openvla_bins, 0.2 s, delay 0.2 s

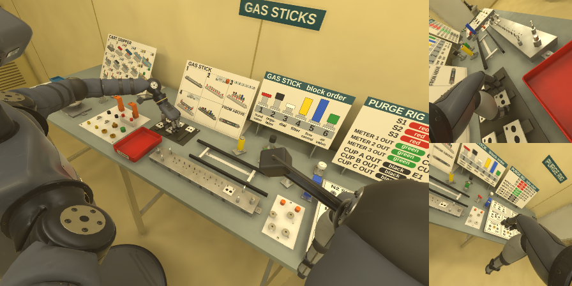R 167 152 321, -8 75 66, 71 -43 56, 96, tips 15 -12 123, 21 106 124, 4 106 125, -13 107 122, -28 104 102. L -221 -68 1038, -8 74 66, -83 -42 37, 34, tips 15 -22 124, 24 -70 125, 6 -71 125, -10 -40 63, -21 -39 57. Base. Camera 1520, 8 -75 -66

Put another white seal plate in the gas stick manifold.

128 128 128 128 128 128 255 128 128 128 128 128 128 128 128 128 128 128 128 128 128 128 146 142 107 128 127 127 50 128 128 128 128 128 128 128 128 128 128 128 127 128 128 127 128 128 128
